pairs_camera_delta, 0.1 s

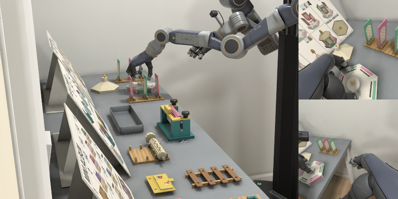R 202 -196 2177, -61 79 2, -29 -24 93, 96, tips 15 -12 123, 21 106 124, 4 106 125, -13 107 122, -28 104 102. L -35 -99 2188, 5 87 49, 98 6 -20, 52, tips 15 -13 124, 24 -80 125, 6 -80 126, -10 -40 66, -21 -39 60. Base. Camera 630, -4 -95 -30

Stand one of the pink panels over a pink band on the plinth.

R: position x=+0 y=+0 z=+0 | L: position x=+2 y=-24 z=-14 rotation rx=+0.4 ry=-1.5 rz=-0.4 grip=-1 thumb thumb_x=+0 thumb_y=+0 thumb_z=+0 index index_x=+0 index_y=+1 index_z=+0 middle middle_x=+0 middle_y=+0 middle_z=+0 ring ring_x=+0 ring_y=+0 ring_z=+0 little little_x=+0 little_y=+0 little_z=+0 | base forward=+0 left=+0 turn_left=+0.0
